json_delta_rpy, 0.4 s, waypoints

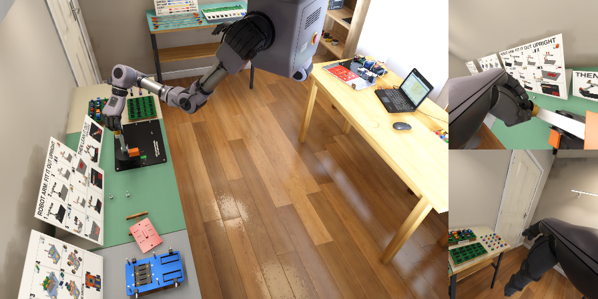R 473 -277 1247, 43 27 -86, 90 -22 38, 96, tips 15 -12 123, 26 105 124, 5 106 125, -16 106 122, -40 102 103. L 550 424 1106, 0 0 -100, 13 -99 0, 20, tips 15 -30 124, 22 -65 126, 5 -65 125, -12 -63 121, -32 -65 109. Base. Camera -427 1020 1947, 41 -60 -69, -83 -56 0

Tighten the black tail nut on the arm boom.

{"right": {"position": {"x": 0.0, "y": 0.3, "z": -0.2}, "rotation": {"roll": -0.3, "pitch": 0.0, "yaw": 0.1}}, "left": {"position": {"x": 0.5, "y": 0.2, "z": 1.7}, "rotation": {"roll": 0.6, "pitch": 0.3, "yaw": 34.0}, "grip": 0.02, "thumb": {"thumb_x": 4.0, "thumb_y": -35.1, "thumb_z": -16.2}, "index": {"index_x": -1.1, "index_y": 18.4, "index_z": -6.8}, "middle": {"middle_x": 0.0, "middle_y": 9.6, "middle_z": -4.5}, "ring": {"ring_x": -0.2, "ring_y": 2.2, "ring_z": 0.0}, "little": {"little_x": 1.0, "little_y": 5.0, "little_z": 0.0}}, "base": {"forward": 0.0, "left": 0.2, "turn_left": 0.0}}
